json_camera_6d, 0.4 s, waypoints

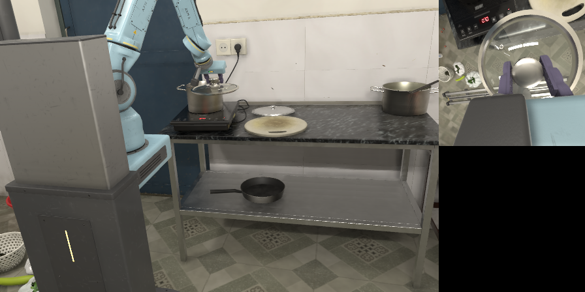R -38 -260 1427, 20 54 82, 96 3 -26, 42. Base. Camera 961, -7 -93 -36
{"arm": {"position": [-0.038, -0.260, 1.427], "rotation": [0.168, -0.840, 0.516, 0.964, 0.032, -0.263], "gripper": 0.042}, "base": [0.000, 0.000, 0.000]}

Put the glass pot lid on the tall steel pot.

{"arm": {"position": [-0.069, -0.312, 1.569], "rotation": [0.166, -0.840, 0.516, 0.964, 0.029, -0.263], "gripper": 0.032}, "base": [0.000, 0.000, 0.000]}
